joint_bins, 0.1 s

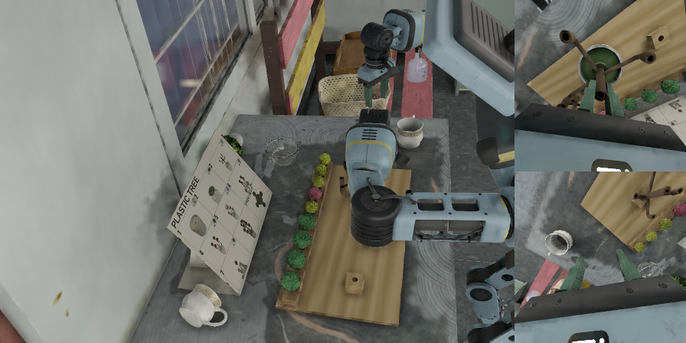R joints 126 64 -86 113 -81 100 -93, 450 -327 271, 0 0 -100, 61 79 0, 56. L joints 119 17 -89 106 93 -91 44, 420 12 212, 0 0 -100, 72 70 0, 17. Torso joints 411. Base. Camera 315 1057 1164, 30 -71 -63, -95 -27 -14

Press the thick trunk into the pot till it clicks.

128 128 128 128 128 128 128 130 128 128 128 128 128 128 128 16 128 128 128 128
